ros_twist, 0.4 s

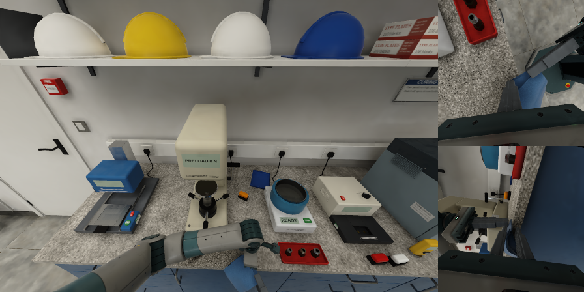R 333 -151 865, 94 34 -7, -6 -2 -100, 23. L 399 -132 881, 4 -13 -99, -98 17 -6, 0. Camera 140 2 1659, 83 2 -56, 3 -100 0

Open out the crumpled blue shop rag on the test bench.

right_twist: {linear: {x: 0.000, y: -0.003, z: 0.001}, angular: {x: 0.01, y: 0.01, z: 0.00}}
right_gripper: {position: 0.018}
left_twist: {linear: {x: 0.000, y: 0.000, z: 0.000}, angular: {x: 0.00, y: 0.00, z: 0.00}}
left_gripper: {position: 0.001}
